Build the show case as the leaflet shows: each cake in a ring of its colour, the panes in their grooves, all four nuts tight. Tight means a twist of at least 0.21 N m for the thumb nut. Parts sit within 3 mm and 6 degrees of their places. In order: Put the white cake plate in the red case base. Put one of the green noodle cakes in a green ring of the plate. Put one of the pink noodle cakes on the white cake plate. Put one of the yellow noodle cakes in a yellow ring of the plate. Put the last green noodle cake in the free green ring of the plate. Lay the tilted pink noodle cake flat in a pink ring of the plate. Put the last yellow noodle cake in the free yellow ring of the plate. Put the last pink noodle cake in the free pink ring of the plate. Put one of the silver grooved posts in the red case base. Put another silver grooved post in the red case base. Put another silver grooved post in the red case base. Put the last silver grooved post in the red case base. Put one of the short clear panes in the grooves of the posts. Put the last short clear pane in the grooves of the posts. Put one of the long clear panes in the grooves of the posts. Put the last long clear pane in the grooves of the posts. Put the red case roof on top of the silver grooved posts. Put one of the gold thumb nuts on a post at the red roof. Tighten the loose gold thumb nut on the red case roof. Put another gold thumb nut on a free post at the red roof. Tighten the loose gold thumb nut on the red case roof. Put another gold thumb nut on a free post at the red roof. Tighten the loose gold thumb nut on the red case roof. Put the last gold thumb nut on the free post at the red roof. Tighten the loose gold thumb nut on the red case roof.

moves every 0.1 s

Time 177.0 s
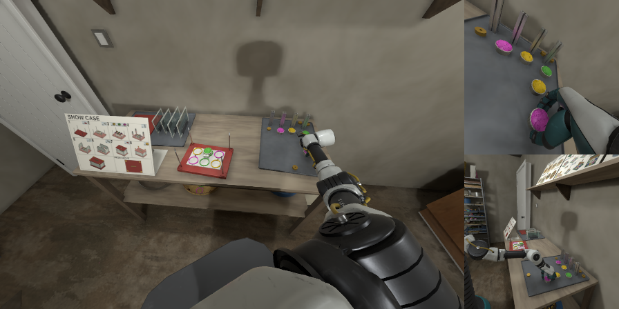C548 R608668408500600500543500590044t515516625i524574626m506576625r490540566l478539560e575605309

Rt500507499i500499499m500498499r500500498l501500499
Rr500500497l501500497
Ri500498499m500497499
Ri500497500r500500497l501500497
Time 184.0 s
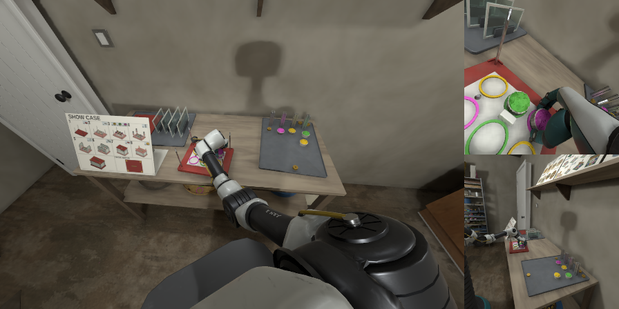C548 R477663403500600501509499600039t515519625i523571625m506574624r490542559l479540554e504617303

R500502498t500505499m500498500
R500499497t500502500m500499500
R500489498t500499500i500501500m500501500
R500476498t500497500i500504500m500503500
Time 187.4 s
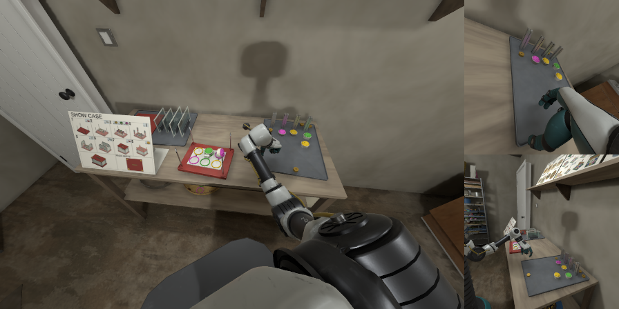C548 R543652390499600499576501565063t515508625i523585625m507586625r490540566l478539559e543626298

B494468525
B494463529
B493459533
R499498499 B493456535
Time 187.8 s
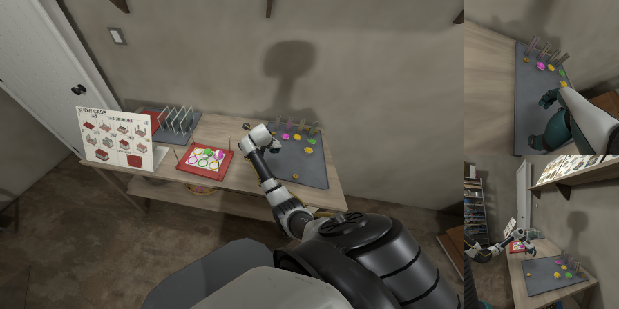C548 R542652390499600499576501565063t515508625i523585625m507586625r490540566l478539559e541626297

B493454537
B493454537
B493456536
B493458534
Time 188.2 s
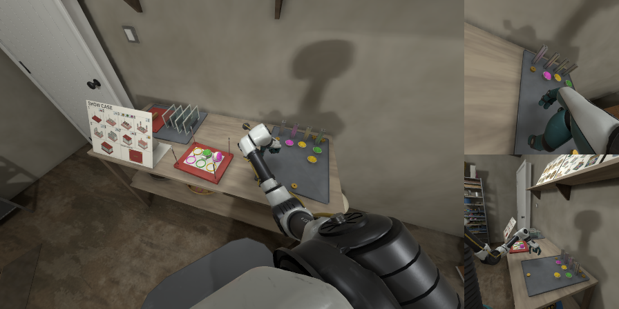C548 R542652389499600499576501565063t515508625i523585625m507586625r490540566l478539559e540627297

B493462530
B494467526
B496473522
B497480516
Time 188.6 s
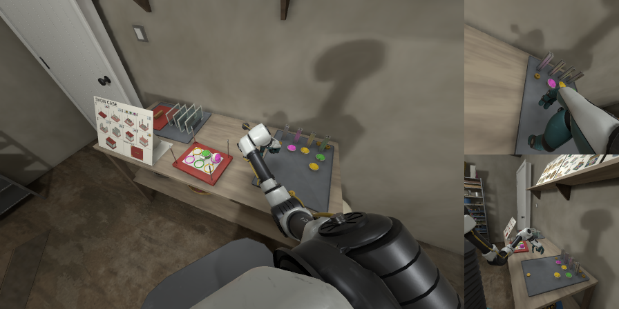C548 R541652389499600499576501565063t515508625i523585625m507586625r490540566l478539559e540627297

B498487510
hold
hold
hold
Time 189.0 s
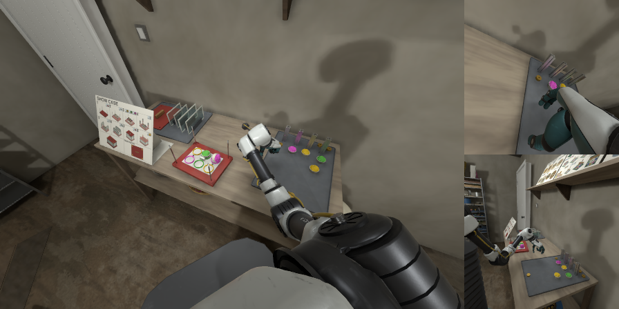C548 R541652389499600499576501565063t515508625i523585625m507586625r490540566l478539559e541627298

hold
hold
R515500497500505500500
R529500494500510500500
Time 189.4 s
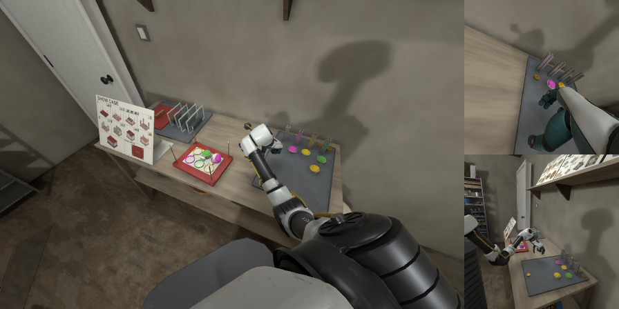C548 R544652389499600499578501563063t515508625i523585625m507586625r490540566l479539559e544626298

R543501491500515500500
R551501488500517500500
R555502488500518500500
R554502488500518500500
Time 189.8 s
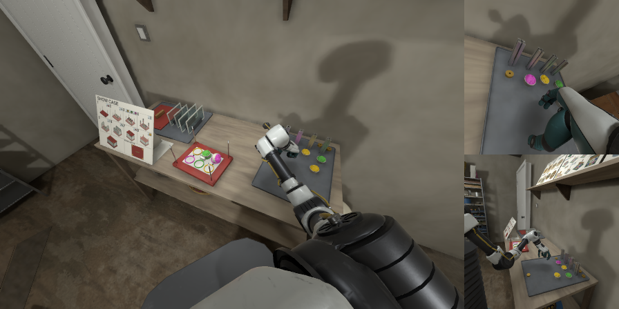C548 R564654385499600500590501543063t515508625i523585625m507586625r490540566l478539559e559623297

R553502489500518499500
R552501490500518499500
R552500491500518499500
R552500490500517500500
